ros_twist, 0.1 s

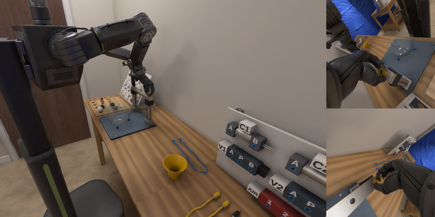R 492 -129 228, 0 0 -100, 15 -99 -1, 17, tips 13 26 104, 21 55 105, 5 54 105, -8 36 47, -18 35 43. L 545 96 228, 0 -1 -100, 59 81 -1, 17, tips 9 -26 104, 19 -54 105, 7 -55 105, -9 -36 47, -18 -35 42. Base. Camera -139 -853 590, 65 62 -44, 69 -72 2

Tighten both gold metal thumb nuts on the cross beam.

right_twist: {linear: {x: -0.007, y: -0.009, z: 0.007}, angular: {x: 0.00, y: 0.00, z: 0.00}}
right_gripper: {position: 0.001}
right_thumb: {thumb_x: 0.000, thumb_y: 0.000, thumb_z: 0.000}
right_index: {index_x: 0.000, index_y: 0.000, index_z: 0.000}
right_middle: {middle_x: 0.000, middle_y: 0.000, middle_z: 0.000}
right_ring: {ring_x: 0.000, ring_y: 0.000, ring_z: 0.000}
right_little: {little_x: 0.000, little_y: 0.000, little_z: 0.000}
left_twist: {linear: {x: -0.003, y: -0.004, z: 0.005}, angular: {x: 0.00, y: 0.00, z: 0.00}}
left_gripper: {position: 0.002}
left_thumb: {thumb_x: 0.000, thumb_y: 0.000, thumb_z: 0.000}
left_index: {index_x: 0.000, index_y: 0.000, index_z: 0.000}
left_middle: {middle_x: 0.000, middle_y: 0.000, middle_z: 0.000}
left_ring: {ring_x: 0.000, ring_y: 0.000, ring_z: 0.000}
left_little: {little_x: 0.000, little_y: 0.000, little_z: 0.000}
cmd_vel: {linear: {x: 0.000, y: 0.000}, angular: {z: 0.00}}
